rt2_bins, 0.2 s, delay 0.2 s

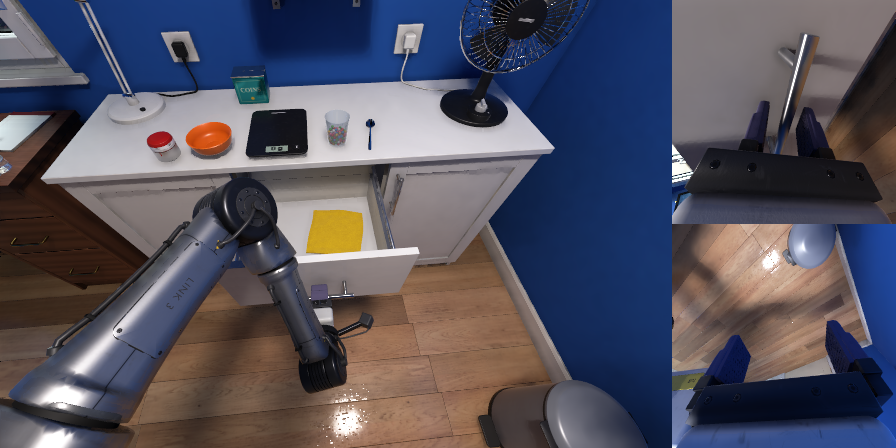R 365 -504 1060, 0 0 -100, 0 -100 0, 94. L 426 140 658, 85 40 -34, -31 -15 -94, 36. Base. Head 20 54. Camera 228 25 1277, 54 20 -81, 35 -94 0

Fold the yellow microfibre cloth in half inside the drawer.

0 128 128 128 128 128 128 0 115 122 135 117 150 127 158 128 128 128 128 128
